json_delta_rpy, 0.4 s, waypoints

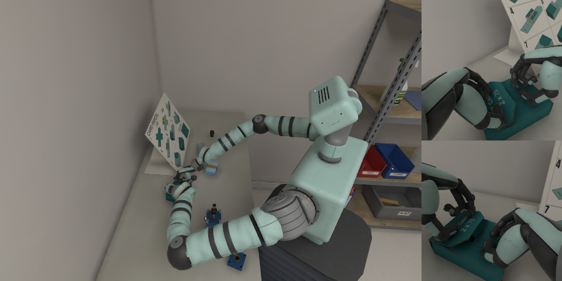R 560 116 33, -16 54 -83, 96 29 0, 0, tips 16 30 88, 16 49 89, 6 37 61. L 546 161 48, 16 -51 -84, -96 -29 0, 15, tips 14 -20 90, 14 -58 92, 5 -37 62. Base. Camera -22 689 958, 46 -64 -62, -80 -60 3

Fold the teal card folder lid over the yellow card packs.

{"right": {"position": {"x": -0.9, "y": 7.1, "z": -0.5}, "rotation": {"roll": 1.9, "pitch": 0.8, "yaw": 0.5}, "grip": 0.05, "thumb": {"thumb_x": -1.3, "thumb_y": -2.6, "thumb_z": 2.2}, "index": {"index_x": -0.8, "index_y": 2.0, "index_z": 2.1}, "middle": {"middle_x": 0.0, "middle_y": 0.0, "middle_z": -0.1}}, "left": {"position": {"x": 0.8, "y": 0.3, "z": -5.2}, "rotation": {"roll": 0.1, "pitch": 0.1, "yaw": 0.1}, "thumb": {"thumb_x": -0.2, "thumb_y": -0.3, "thumb_z": 0.0}, "index": {"index_x": -0.4, "index_y": -0.1, "index_z": 0.0}, "middle": {"middle_x": 0.0, "middle_y": 0.0, "middle_z": -0.8}}, "base": {"forward": -0.1, "left": 0.3, "turn_left": 0.0}}
